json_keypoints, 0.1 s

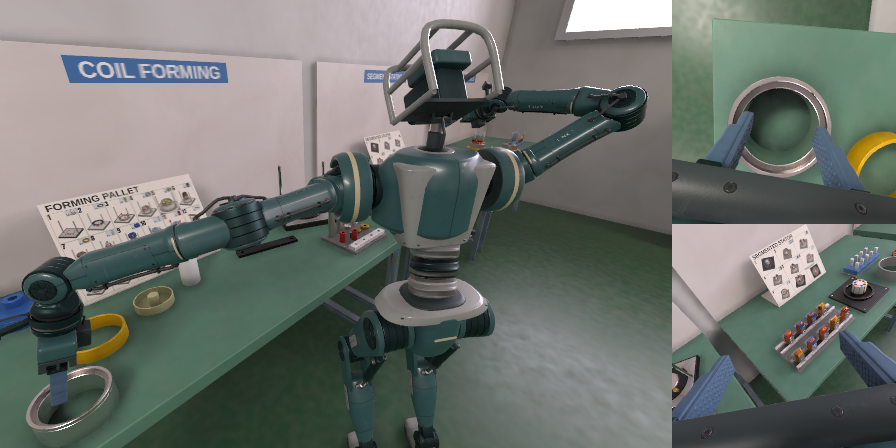R 403 -321 444, 89 0 -47, 1 -100 0, 110. L -199 811 91, -11 23 -97, 90 44 1, 63. Base. Camera -675 419 599, 88 -21 -43, -23 -97 2
{"right": {"points": [296.4, -321.2, 500.3, 402.3, -255.7, 444.4, 403.0, -385.7, 444.6]}, "left": {"points": [-186.2, 783.0, 207.2, -162.0, 829.4, 91.6, -236.0, 793.0, 91.0]}, "base": [0.0, 0.0, 0.000]}

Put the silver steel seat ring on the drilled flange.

{"left": {"points": [-183.4, 776.9, 185.4, -159.2, 823.2, 69.8, -233.2, 786.8, 69.1]}, "base": [-0.3, 0.0, 0.000]}
